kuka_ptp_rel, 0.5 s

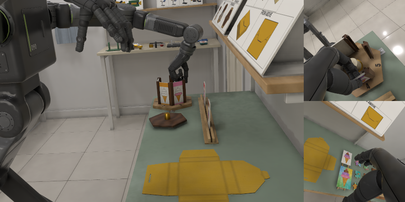R joints 82 77 -46 132 -103 102 -118, 359 -331 1162, 0 0 -100, 97 -26 0, 96, tips 15 -12 123, 21 106 124, 4 106 125, -13 107 122, -28 104 102. L joints 84 35 -103 53 93 -99 -164, 519 381 882, 23 15 -96, 97 -10 22, 0, tips 15 -34 125, 20 -48 121, 7 -49 120, -9 -38 59, -21 -38 54. Torso joints 334. Camera 522 -1020 1259, -10 95 -31, 99 7 -9

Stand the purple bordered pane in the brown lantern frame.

L: PTP_REL {A1 -0.03, A2 0.07, A3 -0.01, A4 0.00, A5 -0.03, A6 0.05, A7 -0.07}
L: GRIP(14.2)
L: SET_thumb({thumb_x -1.6, thumb_y 11.2, thumb_z -0.5})
L: SET_index({index_x 0.2, index_y -1.1, index_z -0.7})
L: SET_middle({middle_x 0.0, middle_y -1.1, middle_z -0.6})
